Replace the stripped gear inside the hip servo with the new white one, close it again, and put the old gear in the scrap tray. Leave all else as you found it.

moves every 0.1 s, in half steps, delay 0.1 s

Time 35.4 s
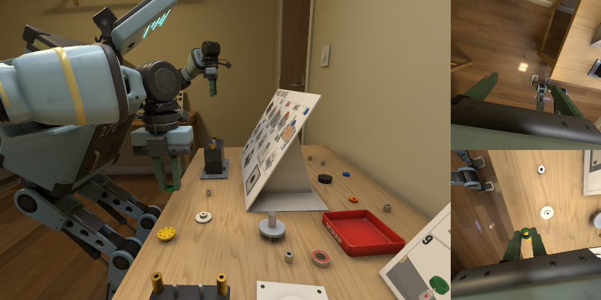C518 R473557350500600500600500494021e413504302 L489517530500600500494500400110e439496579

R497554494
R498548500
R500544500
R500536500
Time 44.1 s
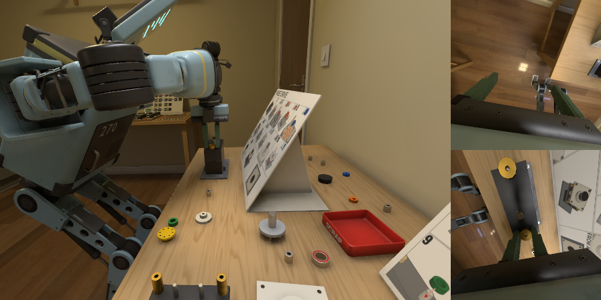C518 R492551411500600500600500494023e461499340 L490517530500600500494500400110e439496579

R500500500500472500500
R500500500500470500500
R500500500500468500500
R500500500500468500500
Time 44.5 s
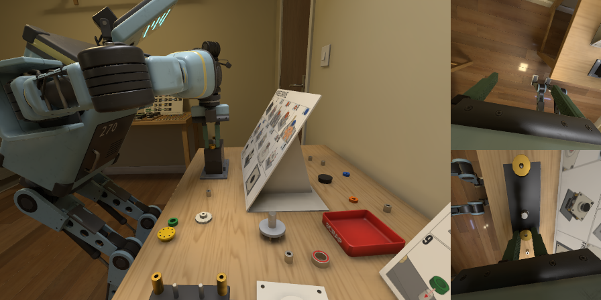C518 R492551411500600500598500518023e461499340 L490517530500600500494500400110e439496579

R500500500500470500500
R500500500500470500500
R500500500500468500500
R500500500500468500500
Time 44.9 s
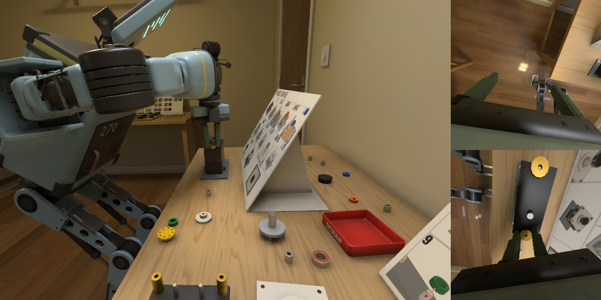C518 R492551411500600500593500537023e461500340 L490517530500600500494500400110e439496579

R502500500500470500500
R502500500500470500500
R502500500500470500500
R500500500500470500500
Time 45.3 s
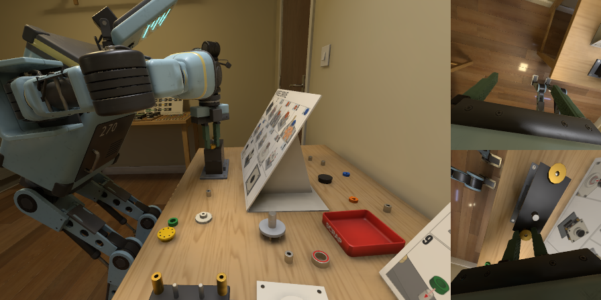C518 R492551411500600500582500558023e462500340 L489517530500600500494500400110e439496579

R500500500500470500500
R500500500500470500500
R500500500500470500500
R500500500500470500500
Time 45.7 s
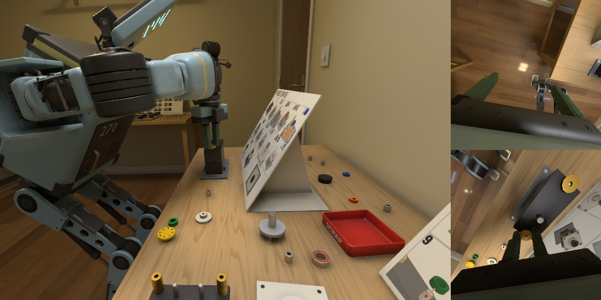C518 R492551411500600500566500575023e462501340 L490517530500600500494500400110e439496579

R500500500500476500500
R500500500500488500500
hold
hold
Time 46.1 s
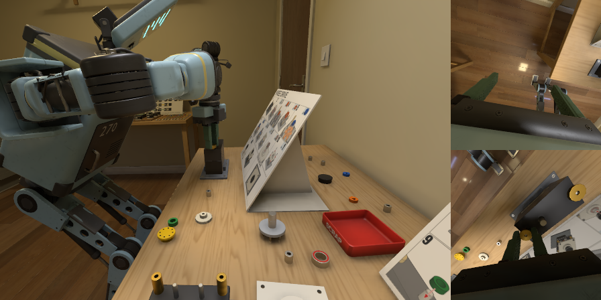C518 R492551411500600500555500583023e462501340 L490517530500600500494500400110e439496579

R500500500500496500500
R500500500500470500500
R500500500500442500500
R500500500500430500500
R500500500500430500500
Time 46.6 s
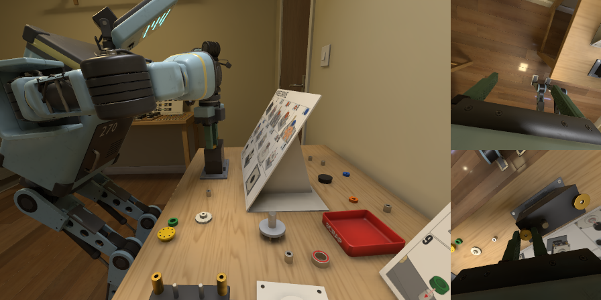C518 R492551411500600500535500594023e462502340 L490517530500600500494500400110e439496579

R500500500500428500500
R500500500500428500500
R500500500500428500500
R500500500500428500500
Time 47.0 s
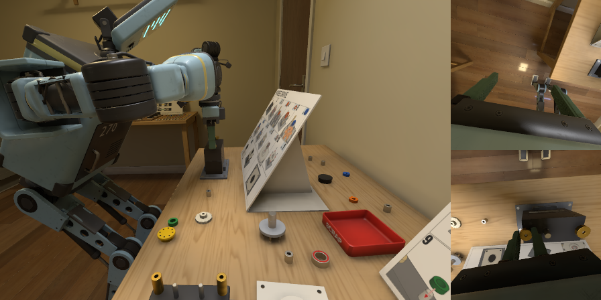C518 R492551411500600500482500598023e462503340 L490517530500600500494500400110e439496579

R500500500500432500500
R500500500500458500500
hold
hold
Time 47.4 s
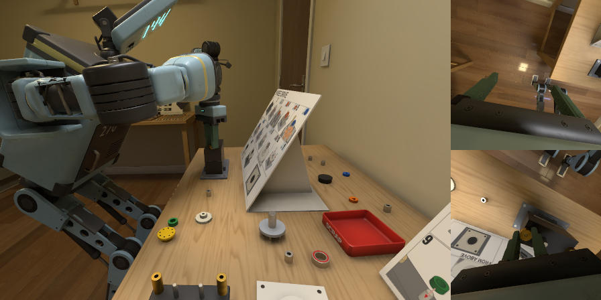C518 R492551411500600500441500580023e462504340 L490517530500600500494500400110e439496579

hold
hold
R500498500
hold
R500496500
hold
R500500500
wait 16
R500500500500500500514
hold
hold
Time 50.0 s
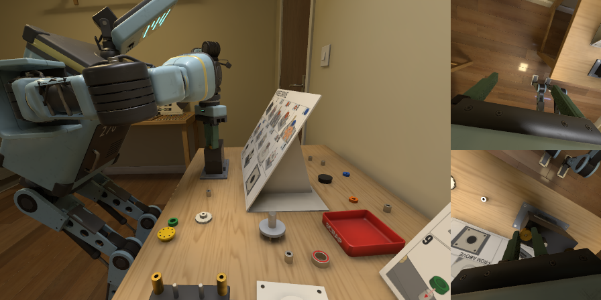C518 R492551411500600500441500581027e462504340 L490517530500600500494500400110e439496579

hold
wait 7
R500500500500508500500
R500500500500530500500
R500500500500552500500
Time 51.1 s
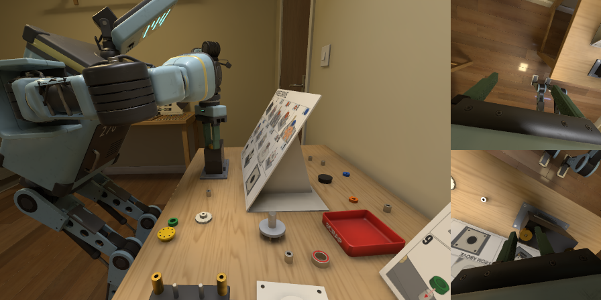C518 R492551411500600500443500582037e462504340 L490517530500600500494500400110e439496579

R500500500500560500500
R500500500500562500500
R500500500500562500500
R500500500500562500500
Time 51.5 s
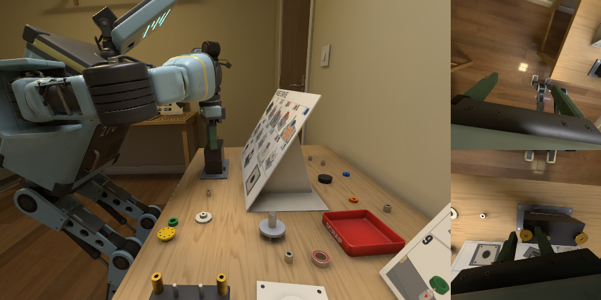C518 R492551411500600500481500598037e462504340 L490517530500600500494500400110e439496579

R500500500500562500500
R502500502500562500500
R502500502500560500500
R500500500500560500500
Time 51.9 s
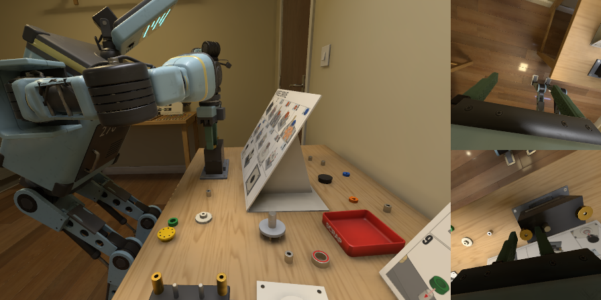C518 R492551411500600500528500596037e462505341 L490517530500600500494500400110e439496579

R498500498500562500500
R498500498500562500500
R500500500500560500500
R500500500500560500500
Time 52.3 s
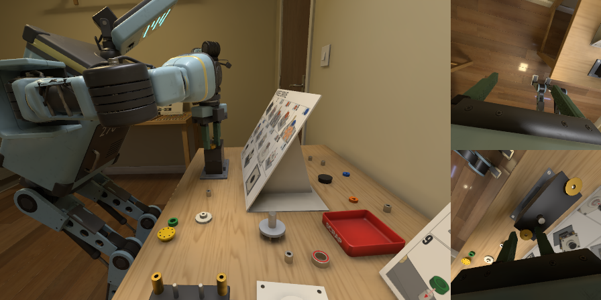C518 R492551411500600500568500574037e462505340 L490517530500600500494500400110e439496579

R500500500500562500500
R500500500500562500500
R502500500500562500500
R502500502500562500500
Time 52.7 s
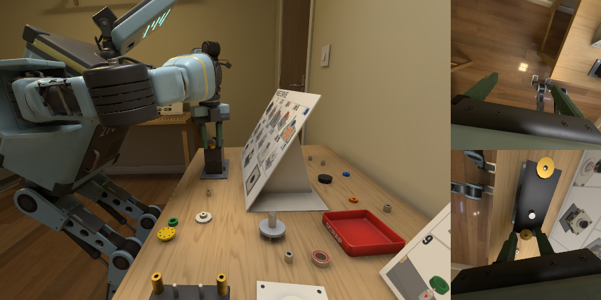C518 R492551411500600500594500535037e462505340 L490517530500600500494500400110e439496579

R500500502500562500500
R498500500500560500500
R498500498500560500500
R500500500500562500500
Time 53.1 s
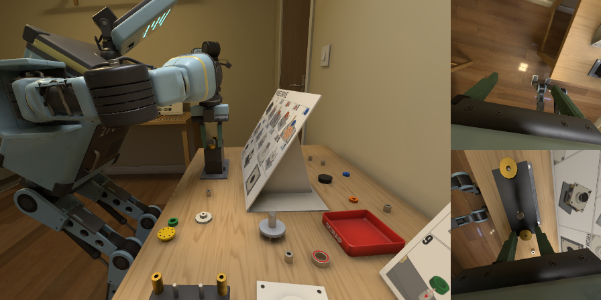C518 R492551411500600500599500490037e462505341 L490517530500600500494500400110e439496579

R502500500500562500500
R500500500500562500500
R500500500500560500500
R500500500500560500500
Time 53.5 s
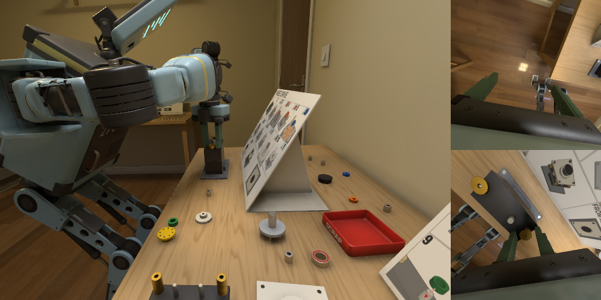C518 R492551411500600500581500441037e462505340 L490517530500600500494500400110e439496579

R500500500500554500500
R500500500500532500500
hold
hold
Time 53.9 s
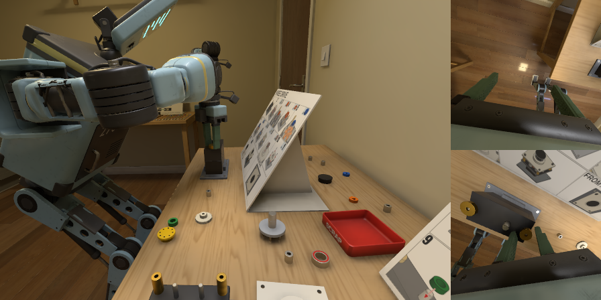C518 R492551411500600500559500419037e462505340 L490517530500600500494500400110e439496579

hold
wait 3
R500500500500500500494
hold
R500500500500500500494
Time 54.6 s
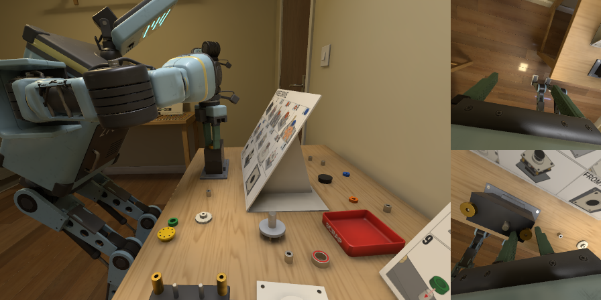C518 R492551411500600500559500419031e462505340 L490517530500600500494500400110e439496579

hold
R500500500500500500494
hold
hold
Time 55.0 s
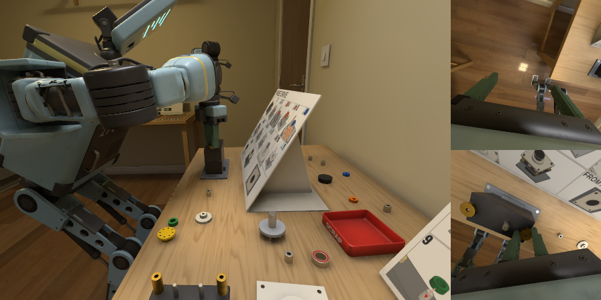C518 R492551411500600500559500419023e462505340 L490517530500600500494500400110e439496579

hold
R500500500500500500494
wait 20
R500500500500490500500
R498500500500460500500
R498500500500432500500
R498500500500422500500
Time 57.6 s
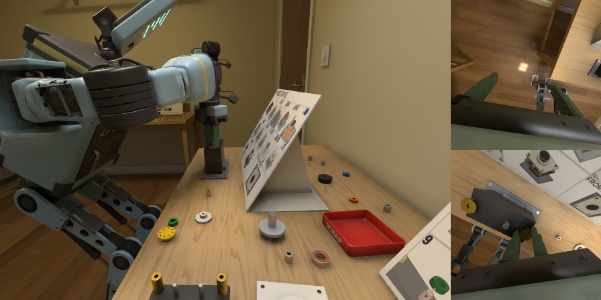C518 R492551411500600500569500428023e462506340 L490517530500600500494500400110e439496579

R500500500500420500500
R500500500500420500500
R500500500500422500500
R500500500500422500500
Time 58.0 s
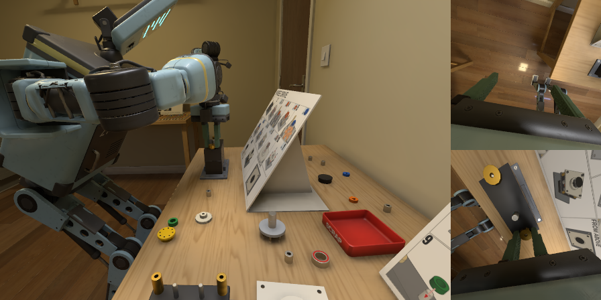C518 R492551411500600500598500479023e462507341 L489517530500600500494500400110e439496579

R500500500500420500500
R500500500500420500500
R500500500500420500500
R500500500500420500500
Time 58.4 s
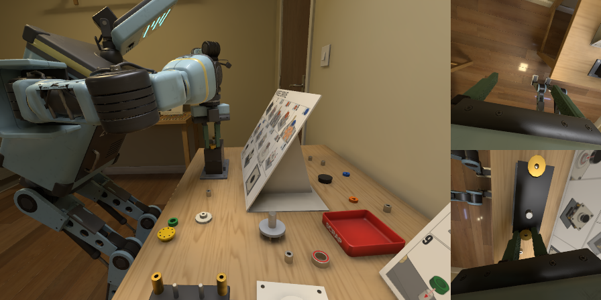C518 R492551411500600500593500537023e462507341 L489517530500600500494500400110e439496579

R500500500500422500500
R500500500502422500500
R500500500502420500500
R500500500500420500500
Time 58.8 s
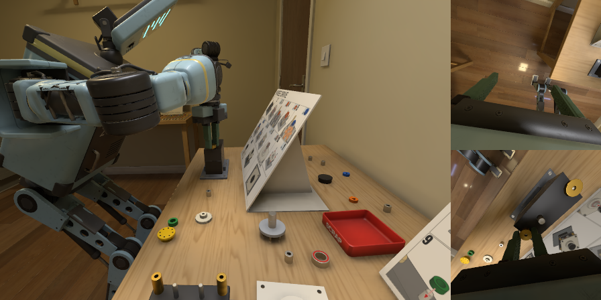C518 R492551411499600500556500583023e462508341 L490517530500600500494500400110e439496579

R500500500500422500500
R500500500500422500500
R500500500500420500500
R500500500500420500500
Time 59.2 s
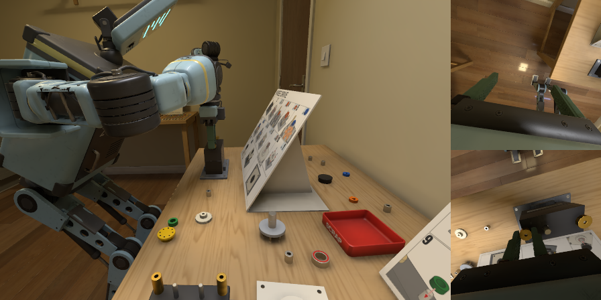C518 R492551411499600500499500600023e462509341 L490517530500600500494500400110e439496579

R500500500500420500500
R500500500500430500500
R500500500500460500500
hold
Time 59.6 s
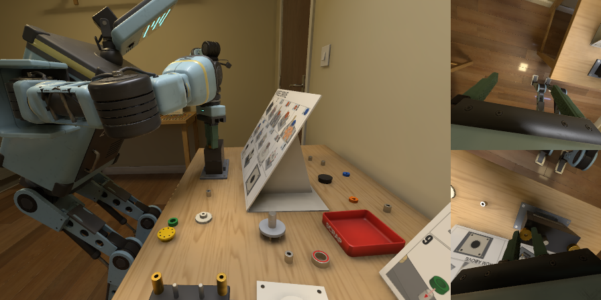C518 R492551411499600500445500584023e462509341 L490517530500600500494500400110e439496579

hold
hold
hold
R500498500
hold
hold
R500500500
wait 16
R500500500500500500514
hold
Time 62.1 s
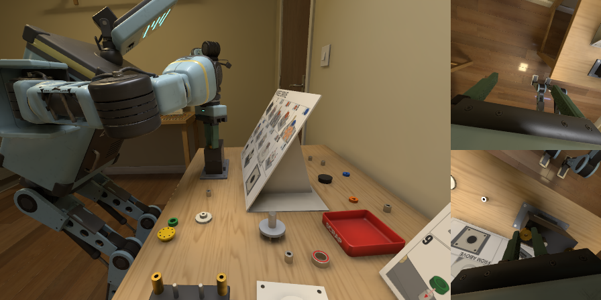C518 R492551411499600500441500581023e462509341 L490517530500600500494500400110e439496579

hold
hold
hold
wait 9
R500500500500514500500
